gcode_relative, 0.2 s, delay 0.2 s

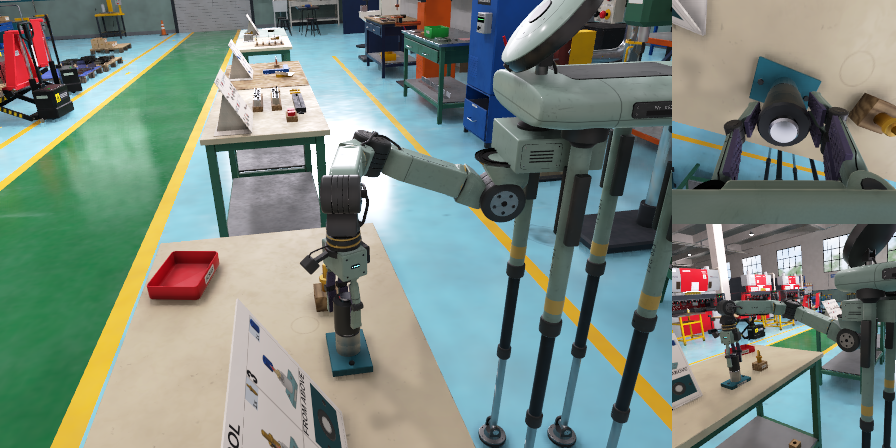R 625 381 111, 0 0 -100, 46 -89 0, 60. Base. Camera 624 1212 702, 1 -90 -44, -100 1 -4

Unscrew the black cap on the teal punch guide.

G91 G1 X0.0 Y0.0 Z0.0 A-0.1 B0.0 C-24.3 S60.0
